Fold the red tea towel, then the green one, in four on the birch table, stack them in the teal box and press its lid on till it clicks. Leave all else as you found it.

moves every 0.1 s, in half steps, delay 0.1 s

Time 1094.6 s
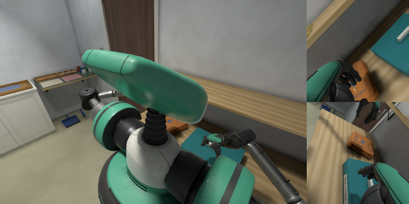C530 R570641365500600500470500595096t515488623i521605625m504607626r488607622l473603603e606623269 L518632433500600500417500445038t515480624i521426625m504427625r488426622l472424609e412591417

hold
hold
hold
hold
hold
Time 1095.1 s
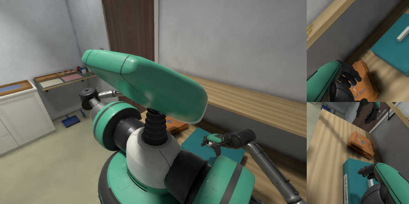C530 R570641365500600500470500595096t515488623i521605625m504607626r488607622l473603603e606624269 L518632433500600500417500445038t515480624i521426625m504427625r488426622l472424609e412591417

hold
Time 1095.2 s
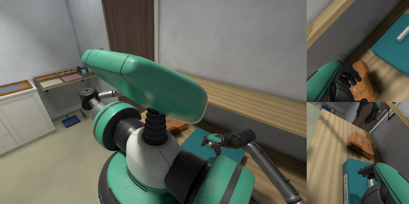C530 R570641365500600500470500595096t515488623i521605625m504607626r488607622l473603603e606624269 L518632433500600500417500445038t515480624i521426625m504427625r488426622l472424609e412591417

hold
hold
hold
hold
hold
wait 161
done
